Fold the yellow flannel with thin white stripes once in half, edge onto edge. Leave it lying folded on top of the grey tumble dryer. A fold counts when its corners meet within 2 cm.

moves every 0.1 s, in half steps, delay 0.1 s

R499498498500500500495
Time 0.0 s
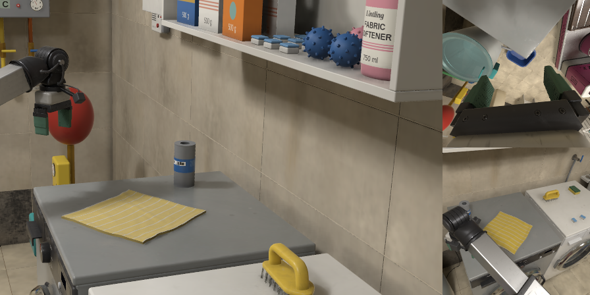C516 R389622709500600499462499408094e372580691

R501504490
R507514475500502500484
R515528454500504500500
R522538434500506500487
R528544417502506499500
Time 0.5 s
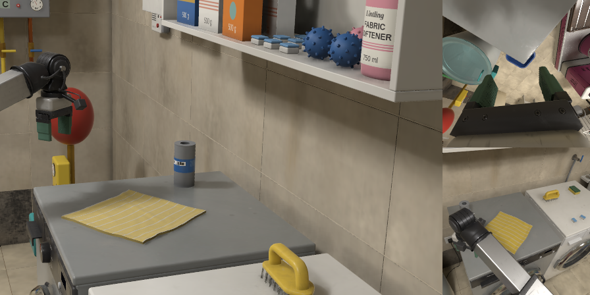C516 R392626702499600499460499408066e374583686

R532542408502506499488
R535540401500506500500
R537538400499508498487
R536538398499508498500
R536536398499508498496
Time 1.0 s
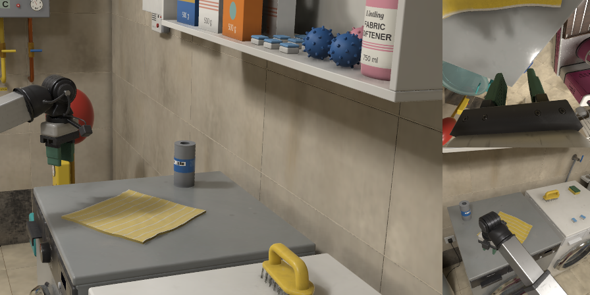C516 R401637678500600500455500411040e381593665

R537538400500506500500
R536540403500506500500
R535546408500506500500
R530550416499508498500
R521552437499506498500
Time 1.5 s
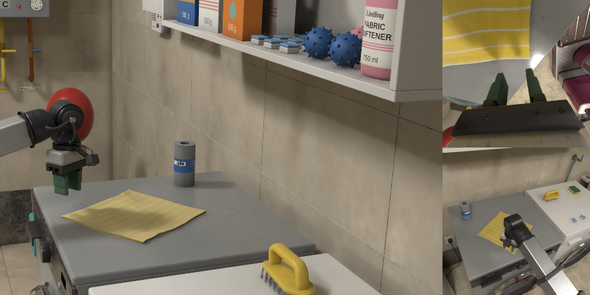C516 R411649654499600501449500414036e388603643

R511546463499504498500
R504530486
R501512495
hold
hold
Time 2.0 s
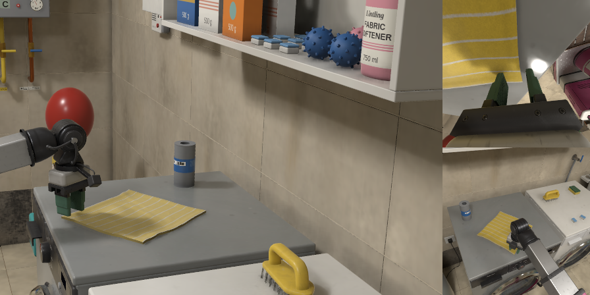C516 R413658647500600500447500415036e391612635

R497496499
hold
hold
R496494498
hold
hold
R497498499
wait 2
R500500500
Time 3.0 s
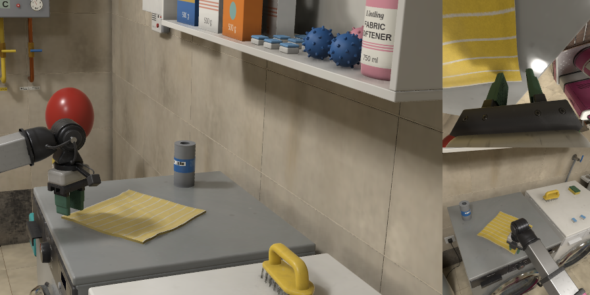C516 R413657647500600500447500415036e390612635

R504504502
R505508501
R503508501
R500508500
R497510499
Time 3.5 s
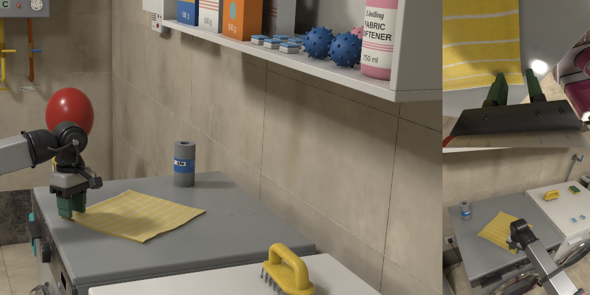C516 R414659647500600500447500415036e391613635

R497510499
R499510498
R499508498
R499510498
R499496498
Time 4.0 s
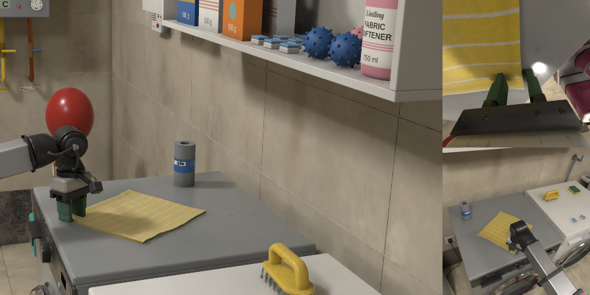C516 R414662647500600500447500415036e391616635

hold
hold
R497500499
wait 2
R497500499
R497502499500500500491
R501502502
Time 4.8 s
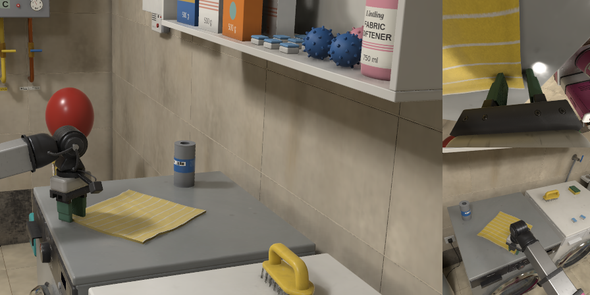C516 R414662648500600500447500415036e391616635

R503500505500500500482
R504500507
R501500506500500500491
R502500508
R504500507500500500495
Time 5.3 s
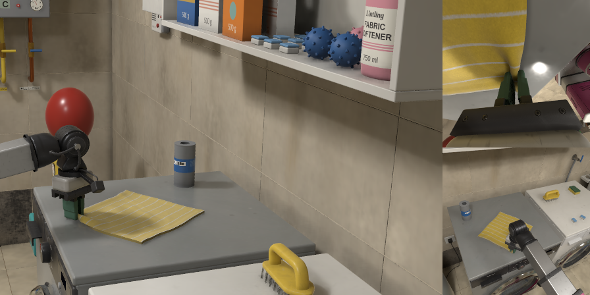C516 R415662649500600500447500415009e392616636

R505500509500500500495
R504500507
hold
R499498503
R498482501
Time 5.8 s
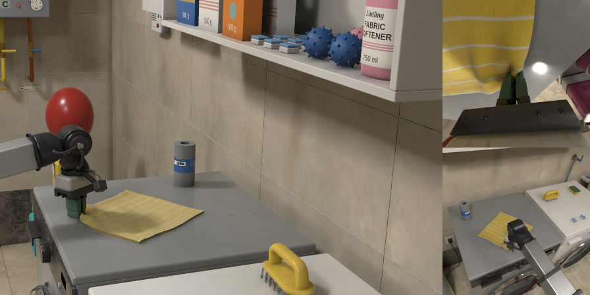C516 R416662650500600500447500415005e394616638

R498468501
R497472499
hold
hold
R499496498
hold
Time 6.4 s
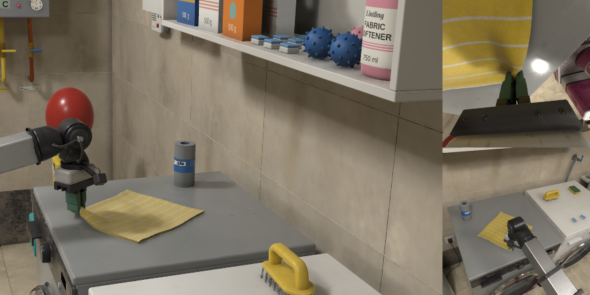C516 R416658651500600500447500415005e393612638

hold
hold
R499498498
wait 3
R500482500
R502464503
R504444511
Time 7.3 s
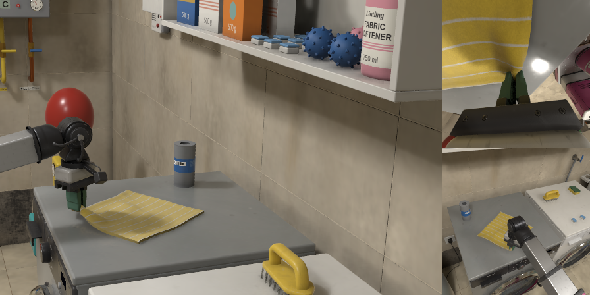C516 R416656651500600500447500415005e394611638

R510432522
R522428538
R531432554
R538446566
R545460573
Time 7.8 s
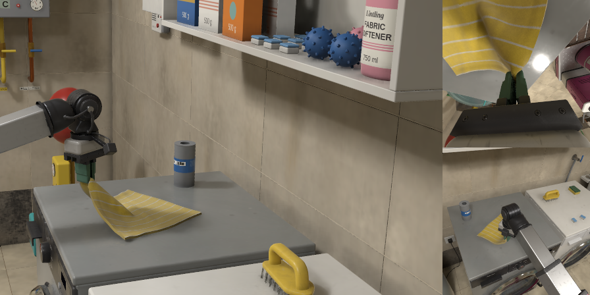C516 R422640660500600500447500415005e399597646

R548478579
R547496581
R546514580
R544530576
R539548567
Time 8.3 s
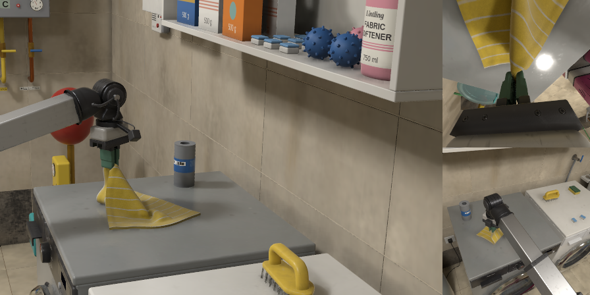C516 R434638681500600500447500415005e412593665

R533562557
R524566542
R514564529
R506550515
R503536505
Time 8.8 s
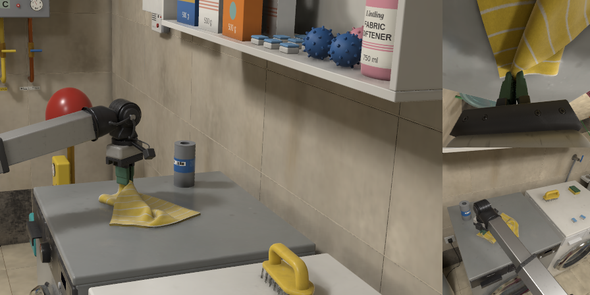C516 R441655693500600500447500415005e419607677

R500516500500502500500
hold
R497498499
hold
R499498498500500500510
R499496498500500500509
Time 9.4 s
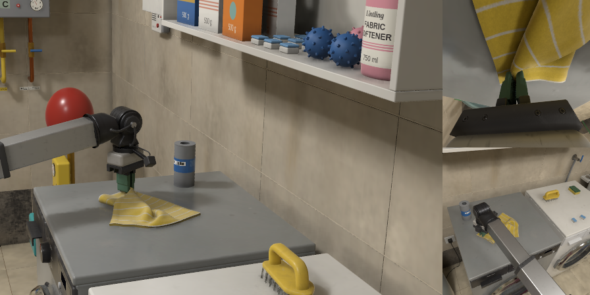C516 R441659693500600500446500416005e420612678

hold
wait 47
R498498501500500500528
R508498514
R517496529500500500537
R524492537
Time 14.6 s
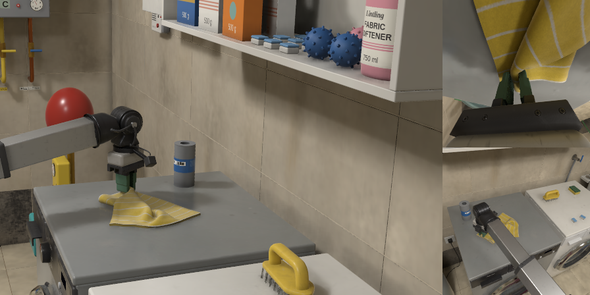C516 R442659694500600500446500416016e421612679

R520484530
R513460511
R507442489502502499500
R504448463502514499500
R498466445500526500500
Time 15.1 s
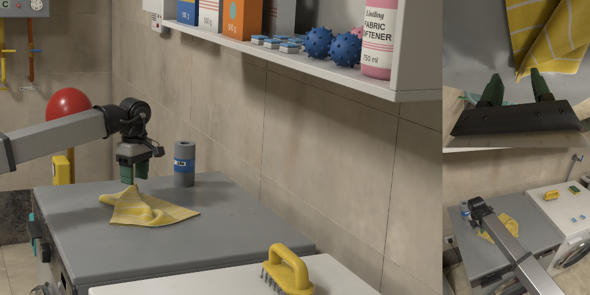C516 R446652699500600500446500416051e425606684

R497484439500534500497
R496490442500536500496
R498494445500538500500
R497496446500536500500
R497496446500536500500
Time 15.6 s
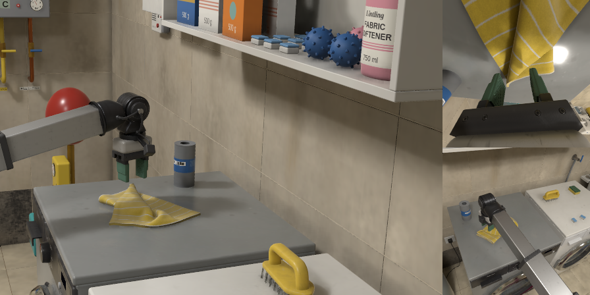C516 R447648684500600500422500437047e425602669

R497496444500536500496
R497498444500536500500
R496500442500536500500
R497500439500536500500
R498500437500536500496
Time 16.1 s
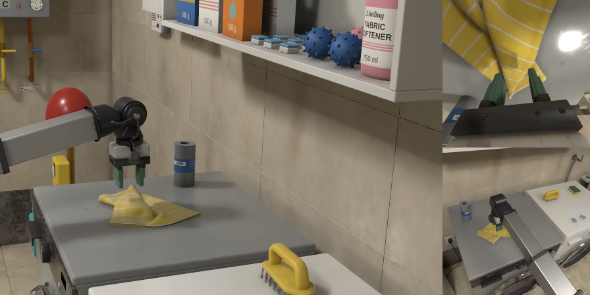C516 R446648671500600500408500462043e424602658

R497500435500536500500
R498502429499536498497
R498504425499536498500
R498506420500534500500
R498506425500526500500
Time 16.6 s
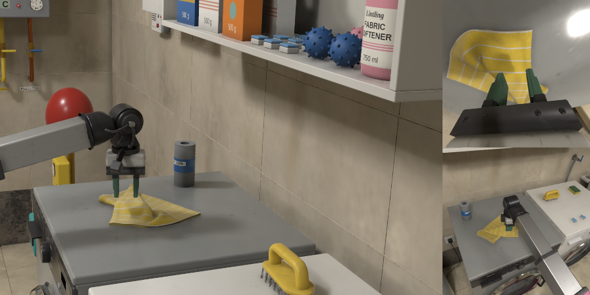C516 R447649654500600500400500493036e423604643

R498506437500518500500
R500502463
hold
R499496498
hold
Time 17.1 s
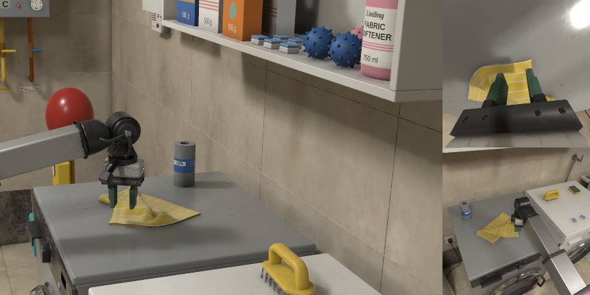C516 R447651641500600501400500507036e423605631

R496498500
R487506505
R477516511
R474534511500498500500
R477548509500496500500
R487546505
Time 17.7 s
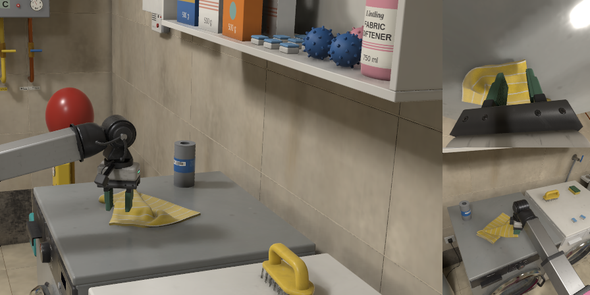C516 R443654643500600500400500507036e420609633

R495532503500498500491
R502514499
R504502500500500500482
R506498499
R508500498500500500491
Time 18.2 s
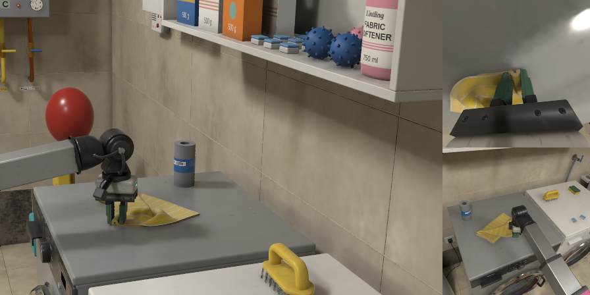C516 R442662644500600500400500505018e419615633

R508500498
R508498498500500500495
R509498499500500500495
R508500498
hold
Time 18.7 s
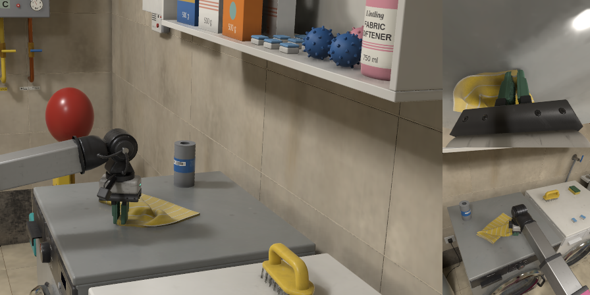C516 R445662644500600500400500505008e421615633

R501494497
R499480498
R499468498
R497474499
hold
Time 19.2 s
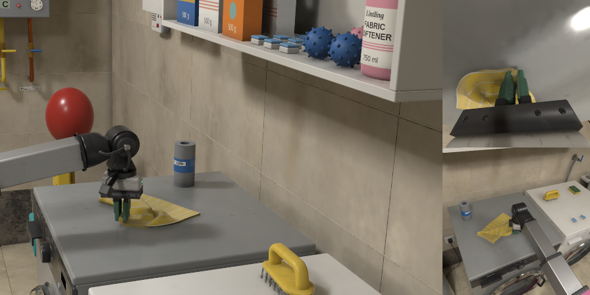C516 R446658644500600500400500505008e422612633

hold
R499496498
R499492498
R500480500
R504466502500496500500
R512452509500488500500
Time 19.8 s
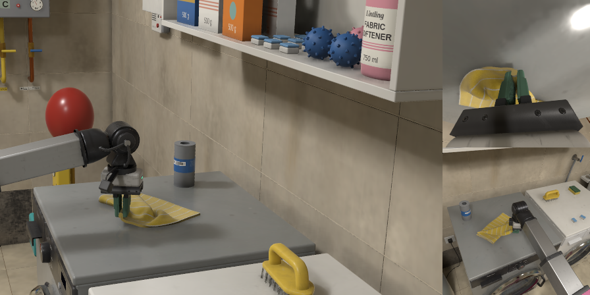C516 R446656644500600500400500505008e422610633

R522446515500478500500
R531450521500470500500
R537458525500466500500
R540470525500464500500
R544478523500464500500
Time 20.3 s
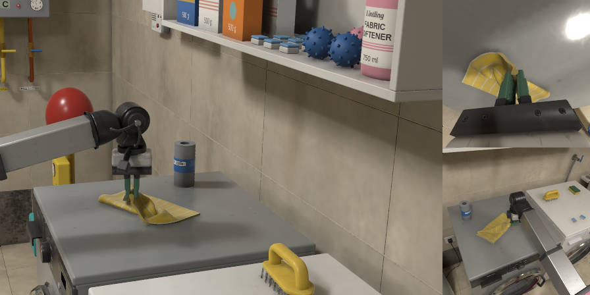C516 R452645648500600500401500485008e429600638

R544486523500464500500
R545492522501466497500
R547498521501466497500
R548504519500466500500
R549510518500464500500
